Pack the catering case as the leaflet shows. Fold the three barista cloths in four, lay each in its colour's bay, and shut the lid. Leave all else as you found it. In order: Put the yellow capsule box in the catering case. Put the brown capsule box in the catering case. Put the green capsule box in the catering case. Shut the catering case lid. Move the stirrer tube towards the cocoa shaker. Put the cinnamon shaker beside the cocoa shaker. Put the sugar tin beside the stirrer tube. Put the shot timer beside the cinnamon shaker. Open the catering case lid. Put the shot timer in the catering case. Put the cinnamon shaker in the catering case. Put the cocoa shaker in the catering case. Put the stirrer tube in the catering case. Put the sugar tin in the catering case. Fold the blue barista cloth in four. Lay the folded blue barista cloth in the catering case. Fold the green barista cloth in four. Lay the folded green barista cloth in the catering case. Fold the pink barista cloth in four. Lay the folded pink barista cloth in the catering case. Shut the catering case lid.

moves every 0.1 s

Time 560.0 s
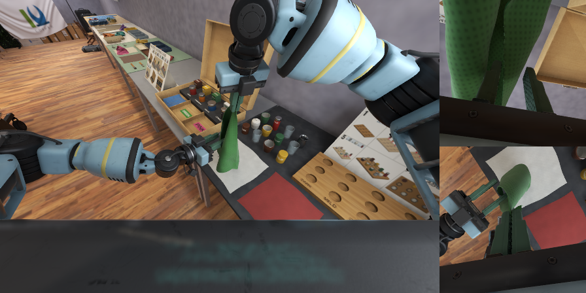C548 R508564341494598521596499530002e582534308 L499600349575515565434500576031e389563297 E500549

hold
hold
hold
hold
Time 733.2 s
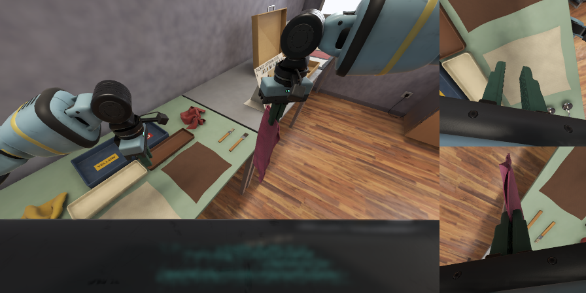C548 R538574337501600500400501491002e601515294 L440600321499600500526500403021e374561285 E500549

B500499500
B502497501
B504495502
B505493502
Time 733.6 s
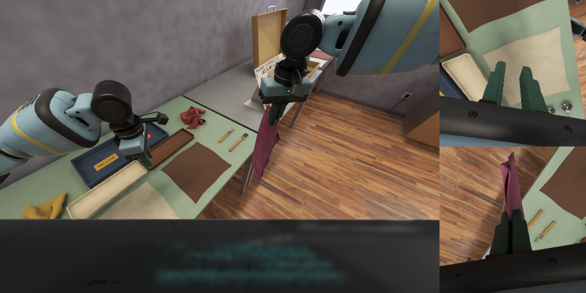C548 R538574338501600500400501491002e602515295 L440600321499600500526501403021e375561286 E500549

B506491503
B508489504
B509486504
B510484504
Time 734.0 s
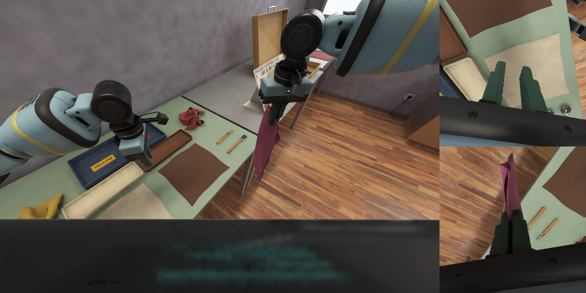C548 R538574337501600500400501491002e602515295 L440600321499600500526500403021e375561286 E500549

B512482505
B514481506
B515479507
B516477507
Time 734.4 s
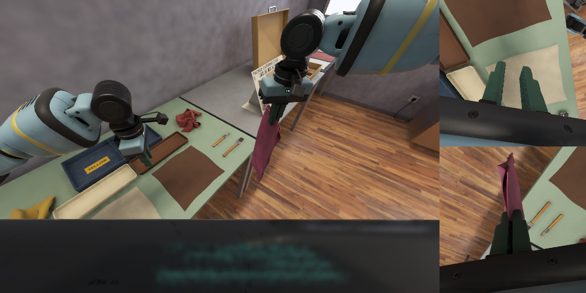C548 R538574337501600500400501491002e602515294 L440600321499600500526500403021e374561285 E500549

B517475508
B518474508
B519472509
B520470509
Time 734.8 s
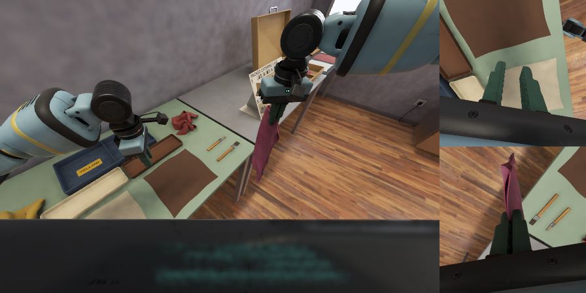C548 R538574337501600500400501491002e603515296 L440600321499600500526500403021e375561286 E500549

B522469510
B523468510
B523466510
B524465511
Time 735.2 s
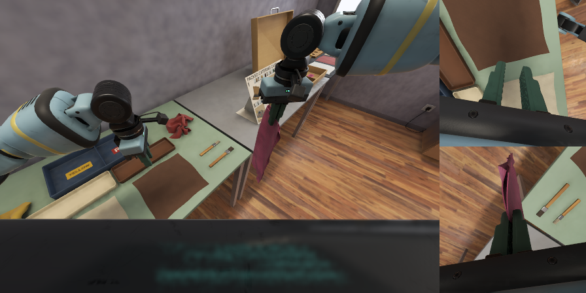C548 R538574337501600500400501491002e602515294 L440600321499600500526500403021e374561285 E500549

B525464511
B525463511
B525463512
B526463512
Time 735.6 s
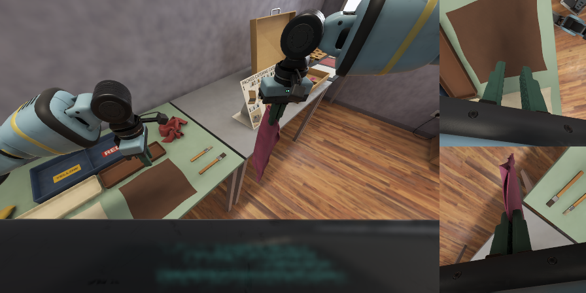C548 R538574337501600500400501491002e603515296 L440600321499600500526500403021e376561286 E500549

B527461512
B528460512
B528460512
B527461512
